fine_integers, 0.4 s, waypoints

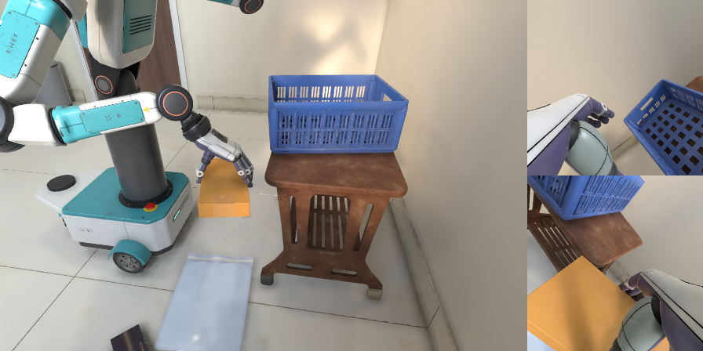R 400 -251 487, -5 -8 -100, 96 27 -7, 93, tips 16 -15 120, 21 106 118, 5 104 123, -12 105 118, -28 98 101. L 560 276 890, 0 0 -100, -100 0 0, 93, tips 15 10 122, 21 -103 119, 4 -105 123, -13 -106 119, -28 -102 98. Camera 593 -846 897, -14 83 -54, 99 16 0
39992,-25150,48736,18832,24980,-1429,9310,1570,-1530,12035,2143,10638,11783,458,10434,12317,-1220,10493,11846,-2844,9782,10051,56020,27564,88976,22204,-22191,-10,9310,1499,971,12203,2126,-10342,11905,400,-10493,12290,-1255,-10561,11937,-2837,-10151,9841

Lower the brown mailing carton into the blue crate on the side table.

44762,-23349,57736,19304,24631,-1497,9122,997,675,12237,2110,8492,12277,504,9167,12415,-1234,9477,12078,-2847,9785,10082,56020,27564,88976,22222,-22209,-13,9310,1499,971,12203,2126,-10342,11905,400,-10493,12290,-1255,-10561,11937,-2837,-10151,9841
